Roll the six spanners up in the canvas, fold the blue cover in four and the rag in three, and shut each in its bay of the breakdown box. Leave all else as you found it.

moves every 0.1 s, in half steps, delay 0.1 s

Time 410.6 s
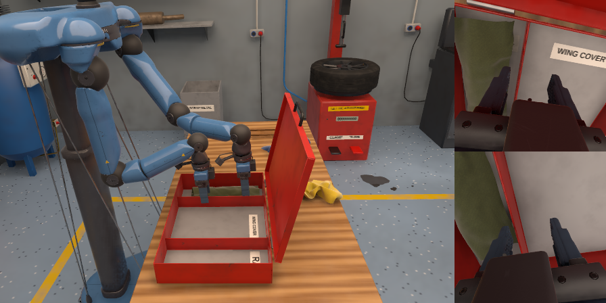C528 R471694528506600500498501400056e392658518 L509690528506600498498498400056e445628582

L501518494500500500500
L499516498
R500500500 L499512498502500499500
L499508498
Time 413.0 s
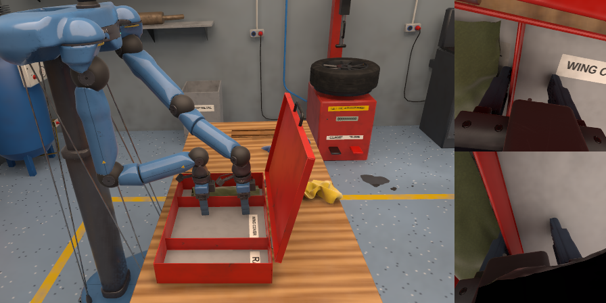C528 R470708529506600501498501400056e388658518 L509709527506600499498499400056e450618576

R501502517 L501500514
R502502519 L501500517
R500504520 L502502522
R499502518 L502502522
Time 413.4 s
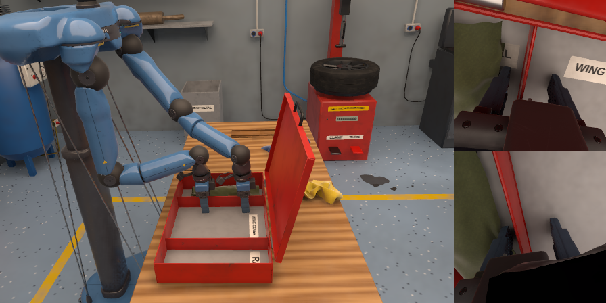C528 R470708532506600501498501400056e389658518 L509709530506600499497499400056e448623579

R499502516 L500502520
R501502514 L501502517
R503502513 L501502514
R503502510 L501502512
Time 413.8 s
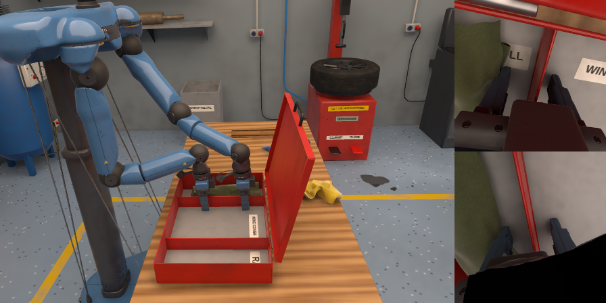C528 R470708536506600501498501400056e390658518 L509709534506600499498499400056e446628583

R501502507 L502502509
hold
hold
hold
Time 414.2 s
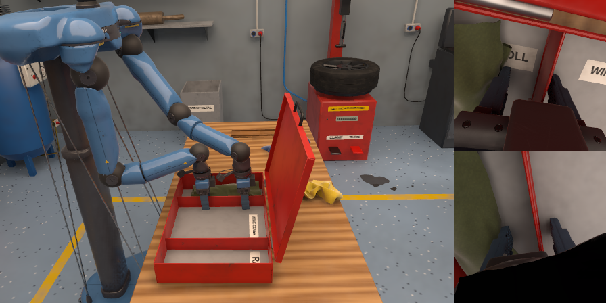C528 R470708537506600501498501400056e390658518 L509709535506600499498499400056e445629584

hold
R501498492 L498498491
R501494482 L499494483
R500482477 L500480477
R500470480 L500468477
